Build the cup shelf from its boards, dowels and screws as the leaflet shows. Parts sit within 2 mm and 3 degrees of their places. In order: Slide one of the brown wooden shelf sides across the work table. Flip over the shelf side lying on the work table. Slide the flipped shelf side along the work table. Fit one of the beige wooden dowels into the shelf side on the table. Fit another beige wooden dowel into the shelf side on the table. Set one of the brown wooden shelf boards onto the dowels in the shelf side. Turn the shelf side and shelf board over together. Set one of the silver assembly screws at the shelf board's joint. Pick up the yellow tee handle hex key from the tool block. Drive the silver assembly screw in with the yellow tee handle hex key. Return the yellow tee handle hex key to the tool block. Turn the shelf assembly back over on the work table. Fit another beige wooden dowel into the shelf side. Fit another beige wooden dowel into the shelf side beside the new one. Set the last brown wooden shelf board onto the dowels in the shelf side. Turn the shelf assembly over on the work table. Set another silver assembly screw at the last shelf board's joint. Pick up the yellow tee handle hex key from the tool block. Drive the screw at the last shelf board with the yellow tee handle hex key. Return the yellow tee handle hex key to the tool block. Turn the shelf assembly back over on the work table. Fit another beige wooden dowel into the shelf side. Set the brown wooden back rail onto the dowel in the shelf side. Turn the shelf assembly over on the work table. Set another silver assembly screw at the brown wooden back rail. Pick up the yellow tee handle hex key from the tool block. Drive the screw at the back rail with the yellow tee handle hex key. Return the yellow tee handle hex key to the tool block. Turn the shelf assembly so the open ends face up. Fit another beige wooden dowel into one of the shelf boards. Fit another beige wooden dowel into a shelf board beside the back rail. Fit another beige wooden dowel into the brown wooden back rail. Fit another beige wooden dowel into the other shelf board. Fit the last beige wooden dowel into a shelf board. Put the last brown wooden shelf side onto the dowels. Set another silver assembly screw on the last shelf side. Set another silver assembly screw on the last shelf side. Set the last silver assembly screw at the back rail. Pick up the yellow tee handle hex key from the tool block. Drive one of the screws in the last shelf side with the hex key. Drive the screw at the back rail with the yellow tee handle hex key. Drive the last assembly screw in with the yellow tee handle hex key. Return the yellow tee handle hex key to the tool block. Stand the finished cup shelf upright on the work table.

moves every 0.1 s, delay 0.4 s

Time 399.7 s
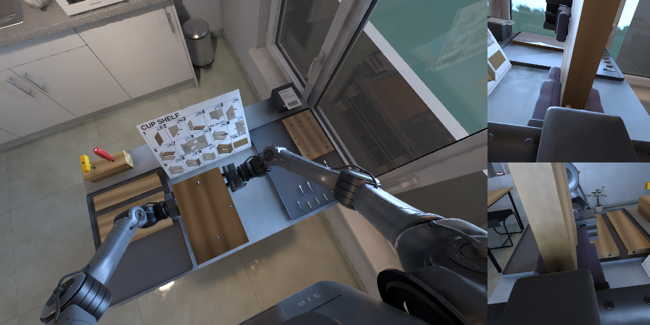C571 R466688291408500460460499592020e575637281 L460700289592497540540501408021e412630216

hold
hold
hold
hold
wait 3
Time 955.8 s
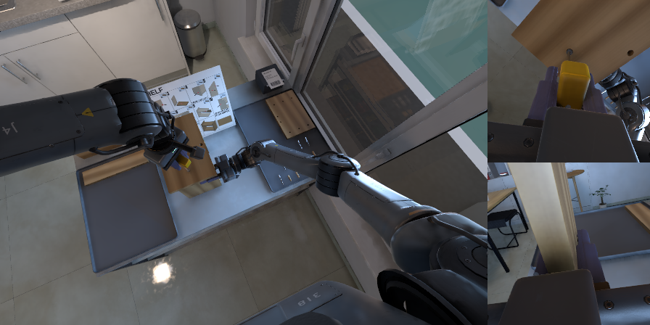C571 R461694301408500460460500592020e565634289 L458643300500600500544500590026e419531251

L500500500500448500500
L500500501500447500500e495510501
L500500501500447500500
L500500500500448500500
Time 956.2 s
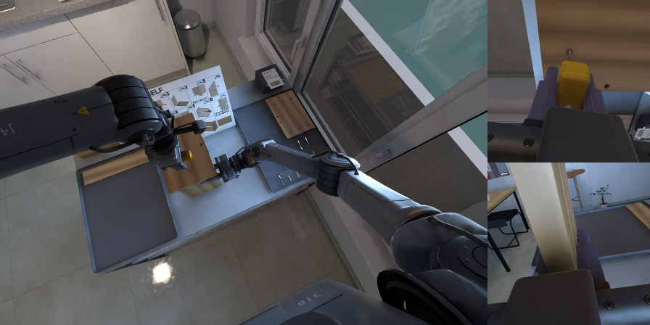C571 R461694301408500460460500592020e564634289 L459643300500600500467500595026e415537251

L501500499500448500500
L501500500500447500500
L500500501500447500500e498508501
L500500500500448500500e502498501
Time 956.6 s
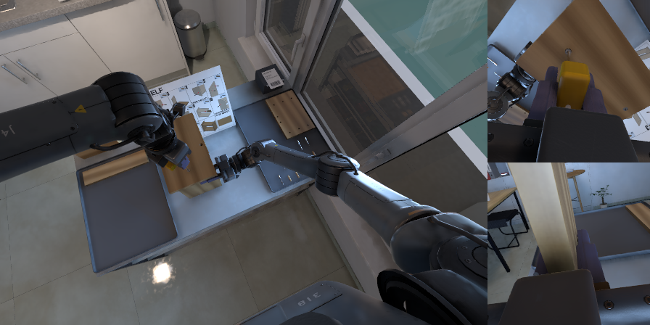C571 R459690300408500461461500592020e562629287 L457638299500600500409500542026e410538251

L500500500500448500500
L500500500500447500500e500502500
L499500500499447500500e502498500
L500499501500448500500e501500501
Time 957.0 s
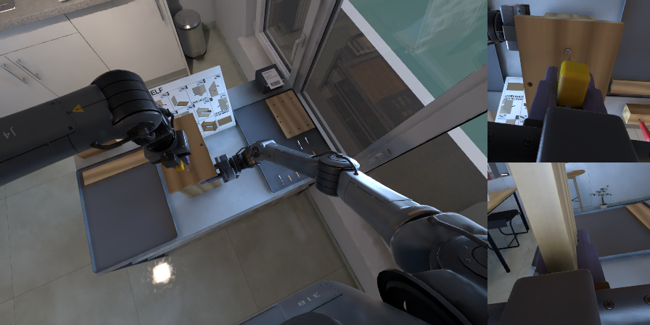C571 R459690300408500461461500592020e562629287 L457638299500600500407500463026e407543251

L500500501500447500500e501498501
Re502500501 L499500500500447500500
L499500500500447500500e500501499
L499500500499447500500e501498500
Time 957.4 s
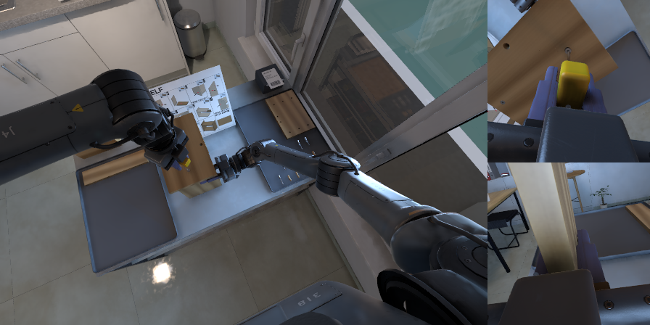C571 R461694301408499460460500592020e564634289 L459643301500600500464500407026e410547252

L500499500500448500500e500500501
L500500500500448500500e500498500
L499501500500447500500e500501500
L499500500500447500500e499502499
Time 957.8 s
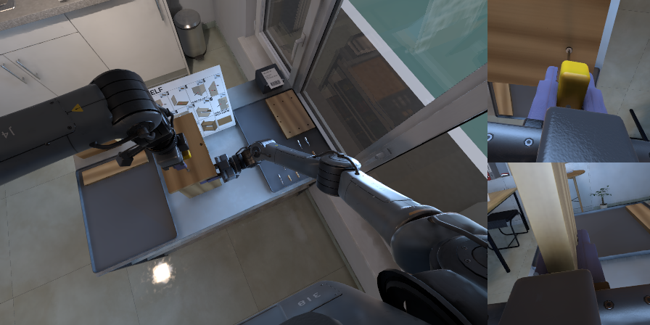C571 R461694301408499460460500592020e565634289 L459643301500600500543500410026e410547252

L500500500500454500500e501498499
Re500499501 L500499500500474500500
hold
hold
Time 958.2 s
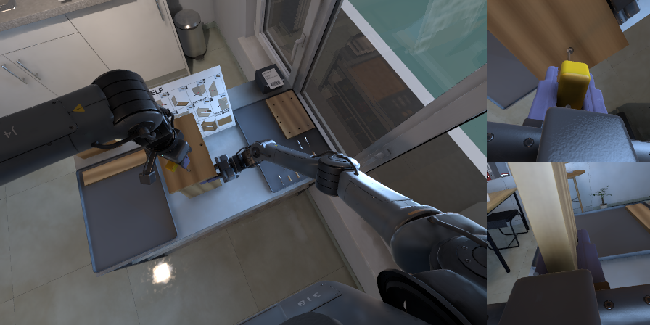C571 R461694301408499460460500592020e564634289 L459643301500600500595500470026e410548252

hold
hold
hold
hold
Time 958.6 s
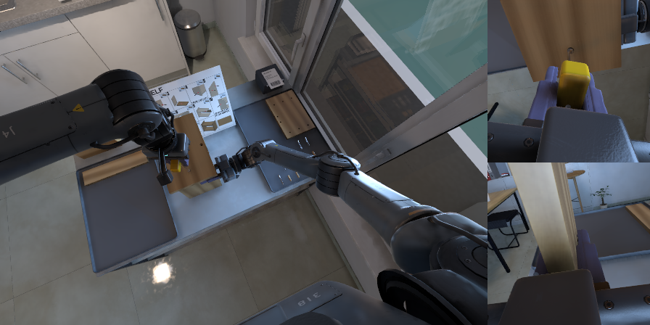C571 R461694301408499460460500592020e565634289 L459643300500600500600500502026e410547252

hold
hold
hold
hold
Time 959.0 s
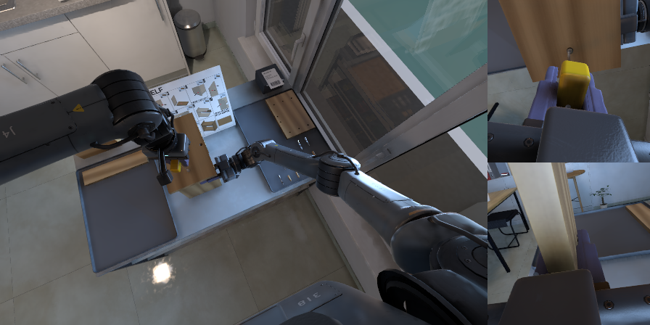C571 R461694301408499460460500592020e565634289 L459643300500600500600500502026e410547252

hold
hold
hold
hold
